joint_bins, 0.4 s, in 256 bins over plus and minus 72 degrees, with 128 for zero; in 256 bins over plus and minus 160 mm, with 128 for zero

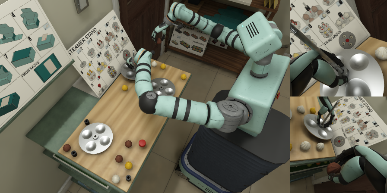R joints 78 40 -28 79 99 -100 26, 646 -125 968, -1 0 -100, 70 71 0, 26, tips 12 19 104, 20 58 105, 5 58 105. L joints 97 52 -78 87 83 -67 91, 664 103 908, 1 -22 -98, -100 -5 0, 20, tips 12 -23 104, 20 -56 105, 5 -55 105. Torso joints 166. Base. Camera 126 767 1795, 33 -49 -81, -81 -58 1

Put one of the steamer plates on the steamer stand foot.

137 109 119 114 111 138 131 37 128 128 128 128 128 128 128 128 128 128 130 128 130 129 127 128 106 129 135 128 128 122 128 128 121 128 128 128 128 128
